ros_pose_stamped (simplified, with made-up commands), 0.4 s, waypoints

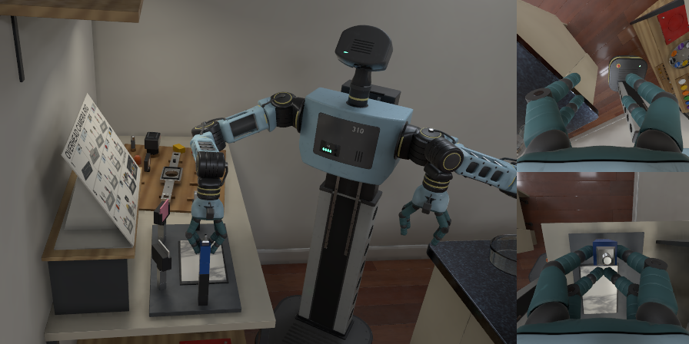R 599 -195 195, 25 14 -96, 59 -81 4, 23, tips 19 -18 130, 19 22 131, -19 8 131, -19 -6 131. L 361 301 299, 0 0 -100, 0 -100 0, 60, tips 19 38 131, 19 -38 131, -19 -37 131, -19 38 131. Base. Camera 1510 353 978, -81 -37 -46, -46 89 9
right_pose: {position: {x: 0.5991, y: -0.1948, z: 0.1945}, orientation: {x: -0.940, y: -0.309, z: -0.142, w: 0.026}}
right_gripper: {position: 0.0234}
right_thumb: {thumb_x: 0.0186, thumb_y: -0.0180, thumb_z: 0.1302}
right_index: {index_x: 0.0186, index_y: 0.0215, index_z: 0.1309}
right_middle: {middle_x: -0.0186, middle_y: 0.0079, middle_z: 0.1306}
right_ring: {ring_x: -0.0186, ring_y: -0.0061, ring_z: 0.1313}
left_pose: {position: {x: 0.3606, y: 0.3012, z: 0.2994}, orientation: {x: 1.000, y: 0.000, z: 0.000, w: 0.001}}
left_gripper: {position: 0.0602}
left_thumb: {thumb_x: 0.0186, thumb_y: 0.0384, thumb_z: 0.1308}
left_index: {index_x: 0.0186, index_y: -0.0380, index_z: 0.1310}
left_middle: {middle_x: -0.0186, middle_y: -0.0374, middle_z: 0.1312}
left_ring: {ring_x: -0.0186, ring_y: 0.0376, ring_z: 0.1310}
base: {forward: 0.0000, left: 0.0000, turn_left: 0.000}

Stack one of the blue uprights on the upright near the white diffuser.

right_pose: {position: {x: 0.5992, y: -0.1951, z: 0.1937}, orientation: {x: -0.940, y: -0.308, z: -0.141, w: 0.025}}
right_gripper: {position: 0.0491}
right_thumb: {thumb_x: 0.0186, thumb_y: -0.0309, thumb_z: 0.1313}
right_index: {index_x: 0.0186, index_y: 0.0312, index_z: 0.1309}
right_middle: {middle_x: -0.0186, middle_y: 0.0279, middle_z: 0.1306}
right_ring: {ring_x: -0.0186, ring_y: -0.0291, ring_z: 0.1311}
left_pose: {position: {x: 0.3608, y: 0.3008, z: 0.2996}, orientation: {x: 1.000, y: 0.000, z: 0.000, w: 0.001}}
left_gripper: {position: 0.0603}
left_thumb: {thumb_x: 0.0186, thumb_y: 0.0387, thumb_z: 0.1308}
left_index: {index_x: 0.0186, index_y: -0.0373, index_z: 0.1305}
left_middle: {middle_x: -0.0186, middle_y: -0.0377, middle_z: 0.1312}
left_ring: {ring_x: -0.0186, ring_y: 0.0380, ring_z: 0.1310}
